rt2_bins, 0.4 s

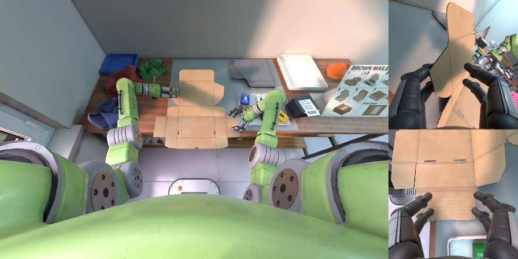R 489 -237 28, 0 52 -85, 100 0 0, 80, tips 19 -48 147, 18 48 147, -18 47 147, -18 -50 147. L 634 114 128, 25 -88 -41, -71 -45 54, 40, tips 18 28 147, 18 -28 146, -18 -28 147, -18 28 147. Base. Head 0 64. Camera 92 2 737, 44 0 -90, 0 -100 0

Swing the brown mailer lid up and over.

0 128 128 128 128 128 127 93 128 128 128 128 128 128 128 129 128 128 129 128 105 131 140 140 91 92 175 128 128 128 128 128 128 128 128 128 128 128 128 128 128 128 128 128
